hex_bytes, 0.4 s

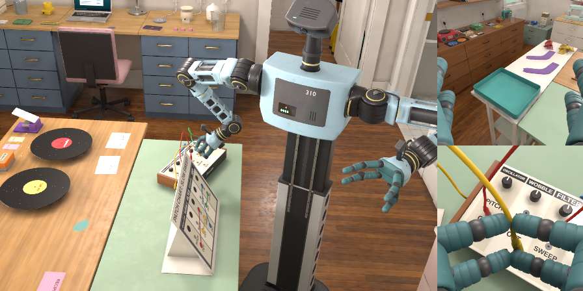R -68 1219 1823, -73 68 0, -2 -2 100, 0, tips 19 -7 110, 19 9 110, -19 6 109, -19 -6 109. L 386 743 965, -81 15 -56, -57 0 82, 112, tips 19 66 131, 19 -66 131, -19 -66 131, -19 66 131. Base. Camera 1374, 1 54 84, 100 -2 0

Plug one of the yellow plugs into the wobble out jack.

83284E87A747A38899FFF800800800800800800800800800800800800800800800800800800000800800800800800800800800800800800800800800800
